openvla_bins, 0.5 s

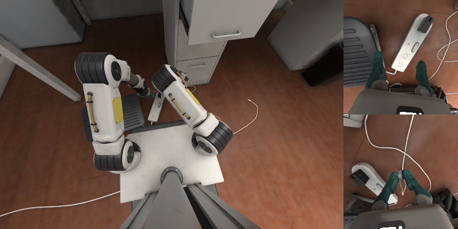R 54 -159 900, 0 39 92, 92 36 -16, 6. L -178 -130 818, 2 20 98, 100 2 -3, 72. Camera 889, 0 -39 -92

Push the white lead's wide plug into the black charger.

63 104 134 129 120 110 0 106 111 155 155 138 152 255
